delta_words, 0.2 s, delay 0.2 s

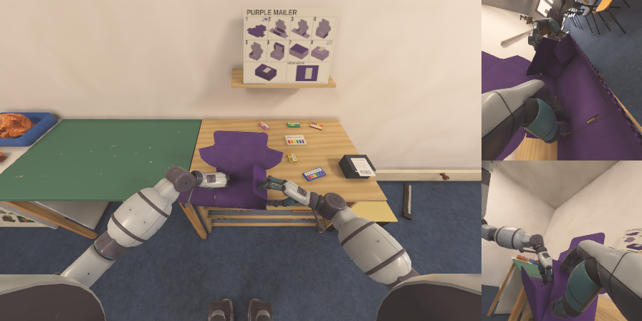R 115 648 349, -80 58 19, -48 -79 38, 73, tips 21 12 153, 30 106 154, 6 105 154. L -104 718 451, 3 89 46, -98 11 -15, 0, tips 23 -47 152, 31 -64 153, 7 -63 154. Base. Head 0 50. Camera 1543, 0 77 64, 100 0 0

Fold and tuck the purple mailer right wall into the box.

R down 4 near 10 tipnear 9 cw 7 tipright 5 open 10t500495500i500503500m499507501 L right 2 down 15 near 2 tipnear 1t502471487i498517492m500509495 B500500500
